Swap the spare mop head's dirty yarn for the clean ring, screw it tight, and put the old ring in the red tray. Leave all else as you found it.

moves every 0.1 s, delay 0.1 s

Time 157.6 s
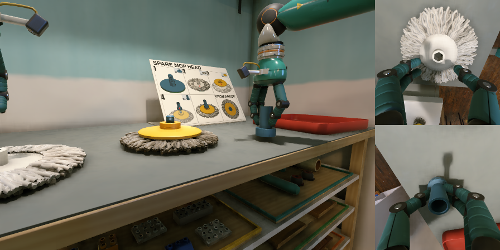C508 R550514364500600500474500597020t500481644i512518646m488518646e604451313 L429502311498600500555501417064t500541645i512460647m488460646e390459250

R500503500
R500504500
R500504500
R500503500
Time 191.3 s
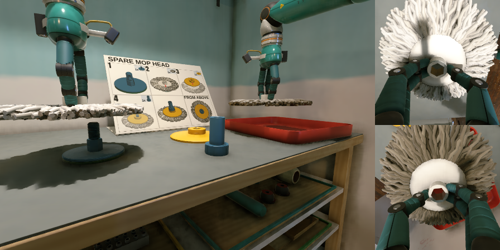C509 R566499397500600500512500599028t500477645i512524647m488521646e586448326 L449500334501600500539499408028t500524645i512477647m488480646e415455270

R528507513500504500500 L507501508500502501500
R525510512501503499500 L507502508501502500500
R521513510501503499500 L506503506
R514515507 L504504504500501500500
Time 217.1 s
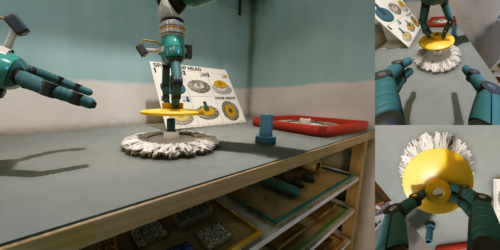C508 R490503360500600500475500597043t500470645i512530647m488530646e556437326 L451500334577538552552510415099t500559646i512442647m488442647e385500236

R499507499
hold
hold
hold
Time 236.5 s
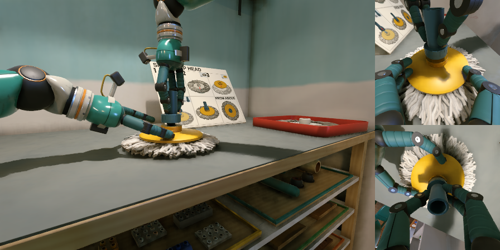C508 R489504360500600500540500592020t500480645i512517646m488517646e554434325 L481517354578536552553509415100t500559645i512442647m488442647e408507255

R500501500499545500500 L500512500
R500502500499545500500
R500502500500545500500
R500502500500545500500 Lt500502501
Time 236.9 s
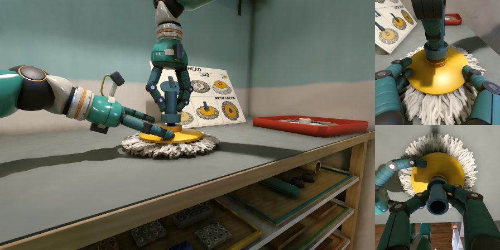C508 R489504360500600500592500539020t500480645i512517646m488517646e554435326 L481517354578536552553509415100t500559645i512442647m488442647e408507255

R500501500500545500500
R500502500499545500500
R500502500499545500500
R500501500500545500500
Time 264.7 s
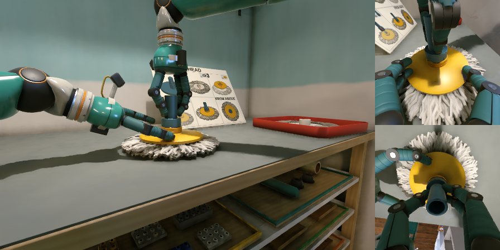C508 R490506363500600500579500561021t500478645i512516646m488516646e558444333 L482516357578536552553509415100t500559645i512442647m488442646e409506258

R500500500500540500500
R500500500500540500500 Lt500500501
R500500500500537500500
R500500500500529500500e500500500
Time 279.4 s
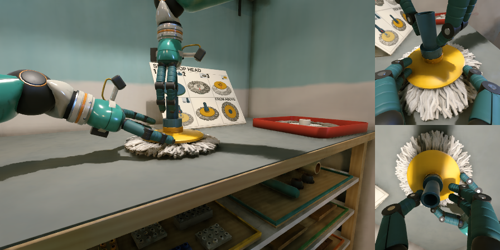C508 R489503363499600501490500401047t500466646i512529647m488530647e557439331 L482518357577536553552514416102t500560645i512442647m488440646e409506257

L499509501
L499507501
R500502501i500501500 L499504501
R501504502 L499501502m500502500
R502506502500499499500 L499499502t500498500i500502500m500504500
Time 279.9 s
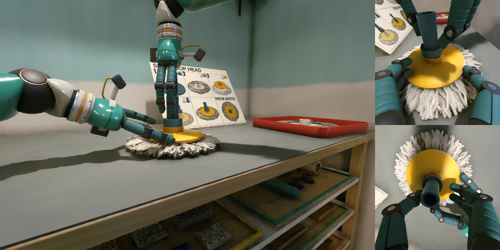C508 R489503363499600500490500401049t500466646i512532647m488532647e557439331 L482517357577537553552512415100t500559645i512442647m488441646e409505258

R502505504 L500498504t500494501i500504500m500505501
R501501505 L500497505t500485501i500511501m500512501
R501500505 L501497506t500475500i500518501m500518501
R501500505 L500498506t500501500i500501500m500501500
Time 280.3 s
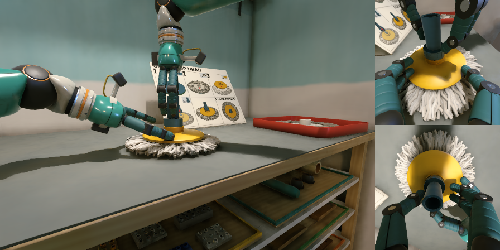C508 R490504365500600500491500400048t500466646i512532647m488532647e557439331 L482516359577537552552510415085t500551646i512448647m488449647e410504260

L500499504t500509499i500495499m500494499
R500500502 L500499503
hold
Lm500498500
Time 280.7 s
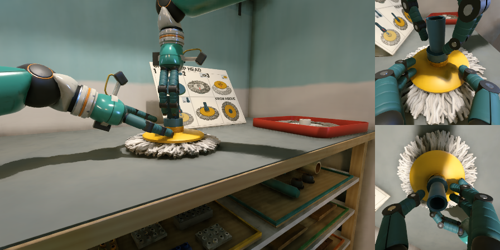C508 R490504366499600500491500400048t500466646i512532647m488532647e557440331 L482515360577537552552510415090t500554646i512448647m488447647e411503260

hold
Li500499500
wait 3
R500500499
hold
hold
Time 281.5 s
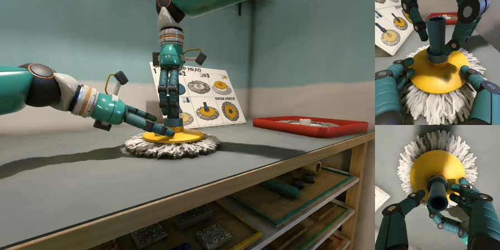C508 R490504366499600500491500400048t500466646i512532647m488532647e557440331 L482515360577537552552510415092t500555645i512446647m488446647e411503260

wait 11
L502500500
L503500501
L504500501
L503501501
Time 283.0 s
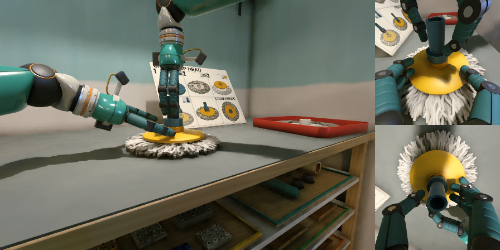C508 R490504366499600500491500400048t500466646i512532647m488532647e557440331 L482515360577537552552510415092t500555645i512446647m488446647e412503261

hold
hold
hold
L500501500
L500504500
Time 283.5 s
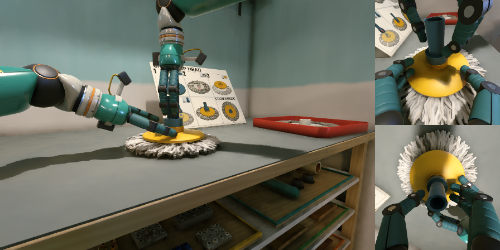C508 R490504366499600500491500400048t500466646i512532647m488532647e557440331 L483516361577537552552510415092t500555645i512446647m488446647e412503261

L500506500
L500507500
L500508500
L500508500
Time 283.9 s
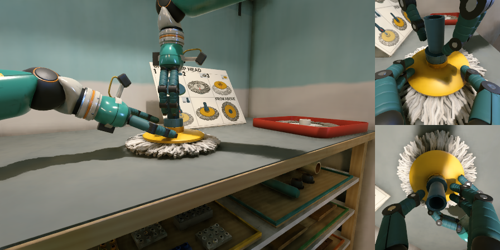C508 R490504366499600500491500400048t500466646i512532647m488532647e557440331 L483516361577536552553510415092t500555645i512446647m488446647e413504261

R500500501
hold
L500509500
hold
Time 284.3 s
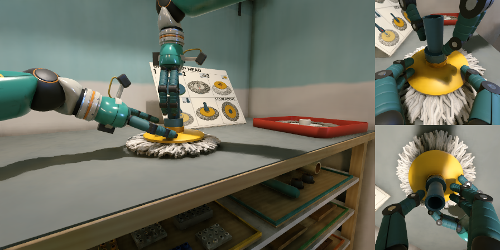C508 R490504366499600500491500400048t500466646i512532647m488532647e557440331 L483517361577536552553510415092t500555645i512446647m488445647e413505261

L499508500
hold
hold
hold
hold
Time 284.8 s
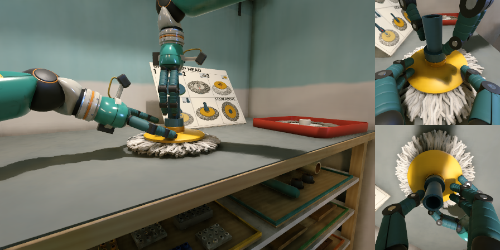C508 R490504366499600500491500400048t500466646i512532647m488532647e557440331 L483517361577536552553510415093t500555645i512446647m488445647e413505261

hold
hold
hold
hold
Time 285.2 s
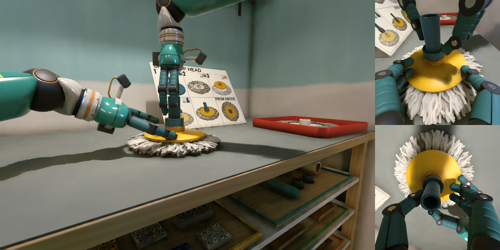C508 R490504366499600500491500400049t500466646i512532647m488532647e557440331 L483517361577536552552511415093t500556645i512446647m488445646e412505261

L500508501
hold
hold
hold
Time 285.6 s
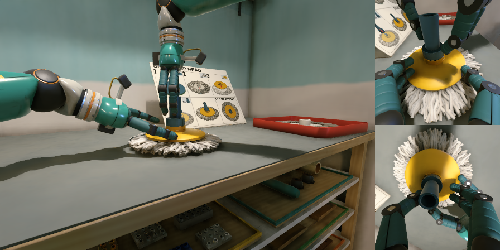C508 R490504366499600501491500400050t500465646i512532647m488532647e557440331 L483517361577536552552511415093t500556645i512446647m488445647e413505261

L499508500
hold
hold
hold
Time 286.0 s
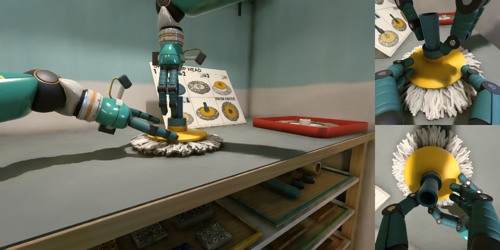C508 R490504366499600500491500400049t500466646i512532647m488532647e556440331 L484517361577536552552512415093t500556645i512446647m488445647e413505261

L498508501
hold
L498508500
hold
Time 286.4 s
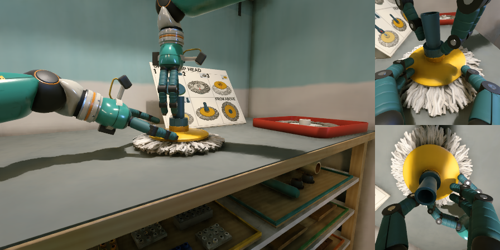C508 R490504366499600500491500400049t500466646i512532647m488532647e556440331 L484517361577536552552512415093t500556645i512446647m488445647e413505261

hold
hold
hold
L499508500
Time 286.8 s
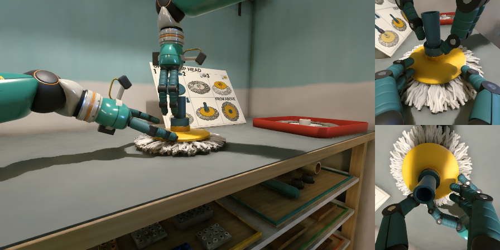C508 R490504366499600500491500400049t500466646i512532647m488532647e556440331 L483517361577536552552512415093t500556645i512446647m488445646e413505261

hold
hold
L499499500499500500500
L498496498
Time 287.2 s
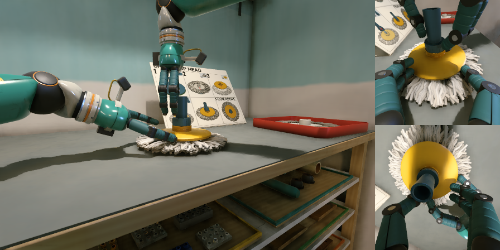C508 R490504366500600500491500400048t500466646i512532647m488532647e557440331 L483518361577537552552511416093t500556645i512446647m488444646e412505260

L496491497
L495486496499500500500
L495485497
L496489498
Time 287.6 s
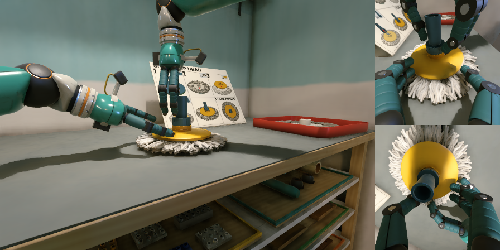C508 R490504366500600500491500400048t500466646i512532647m488532647e557440331 L481514359577537552552510415092t500556645i512446647m488446647e410503260

L497494498
hold
hold
hold
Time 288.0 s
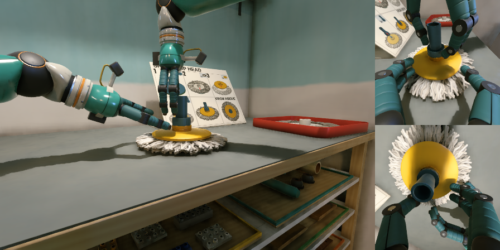C508 R490504366499600500491500400048t500466646i512532647m488532647e557440331 L480511359577538552552510415092t500556645i512446647m488446647e409502260

R501501501t500499500i500501500m500502500
R502501503t500497500i500503500m500504500
R503502506
R504503507499500499500t500499500i500502500m500501500
R506504507
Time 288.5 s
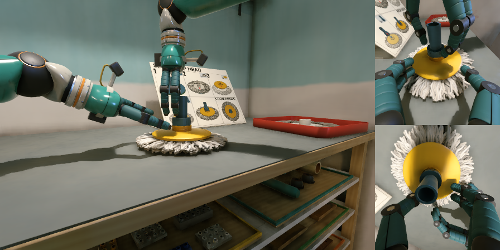C508 R491505368500600500491500400053t500464646i512534647m488535647e557440331 L480511359577538552552510415092t500556645i512446647m488446647e409502260

R508504506
R509504505t500505499i500496500m500497500
R508504504t500502500i500498500m500498500
R506503503t500506499i500495499m500495499
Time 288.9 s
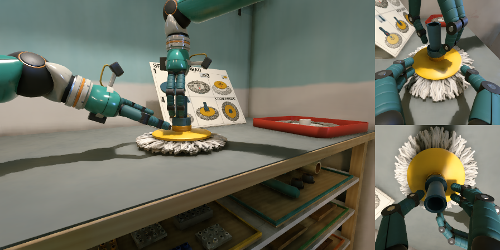C508 R495507370500600499491499400048t500467645i512532647m488533647e558441332 L480511359577538552552510415092t500556645i512446647m488446647e409502260

R504502502t500500501i500499500m500499500
Rt500499500
Ri500501500
Rt500499500i500501500
hold
